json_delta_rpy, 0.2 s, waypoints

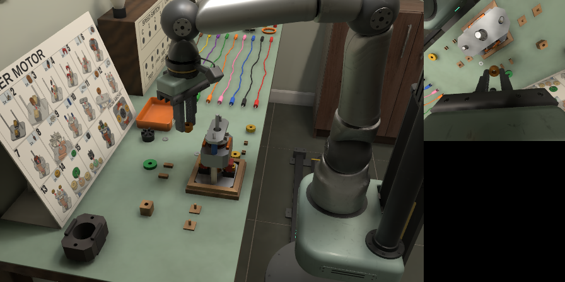R 416 170 124, 1 0 -100, 47 88 0, 23. Camera 210 873 597, 17 -80 -58, -98 -20 0

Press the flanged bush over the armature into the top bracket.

{"arm": {"position": {"x": -16.9, "y": 5.3, "z": 44.3}, "rotation": {"roll": -0.1, "pitch": 0.5, "yaw": -14.1}, "grip": 0.12}}
